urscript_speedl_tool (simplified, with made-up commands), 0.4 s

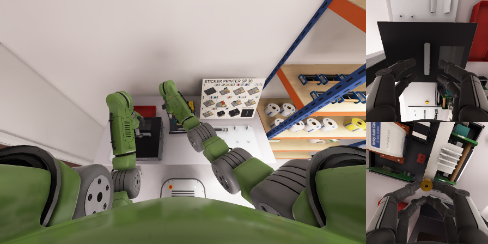R -77 712 462, 0 100 1, 38 1 -92, 19, tips 19 -18 146, 18 17 146, -18 4 146, -18 -8 146. L -253 636 313, 0 100 0, 0 0 100, 46, tips 18 31 147, 18 -31 146, -18 -31 147, -18 31 146. Base. Head 0 60. Camera 824, 0 87 50, 100 0 0

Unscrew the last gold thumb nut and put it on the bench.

right: speedl(in_tool([0.001, 0.013, 0.002, -0.01, 0.00, -0.72]), a=5)
right: rq_move(246)
right: set_thumb([0.000, 0.000, 0.000])
right: set_index([0.000, 0.000, 0.000])
right: set_middle([0.000, 0.000, 0.000])
right: set_ring([0.000, 0.000, 0.000])
left: speedl(in_tool([0.000, 0.000, 0.000, 0.00, 0.00, 0.00]), a=5)
left: rq_move(161)
left: set_thumb([0.000, 0.000, 0.000])
left: set_index([0.000, 0.000, 0.000])
left: set_middle([0.000, 0.000, 0.000])
left: set_ring([0.000, 0.000, 0.000])
set_base([0.000, 0.000, 0.000])
set_head([0.00, 0.00])
